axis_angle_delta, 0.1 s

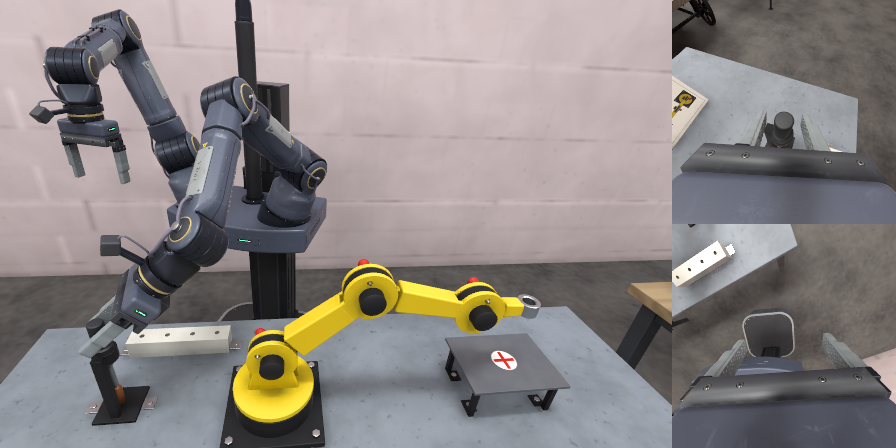R 381 -173 309, 0 0 -100, 0 -100 0, 110. L 681 59 171, 44 -63 -64, -82 -57 0, 49. Base. Camera 1002 503 593, -87 -18 -45, -23 97 5

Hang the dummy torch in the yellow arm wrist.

right position: 0.0 0.0 0.0; rotation: -0.66 0.75 -0.03 0.1
left position: 0.1 0.1 0.0; rotation: 0.29 0.96 -0.01 0.1; gripper: 0.9
base: 0.0 0.0 0.0
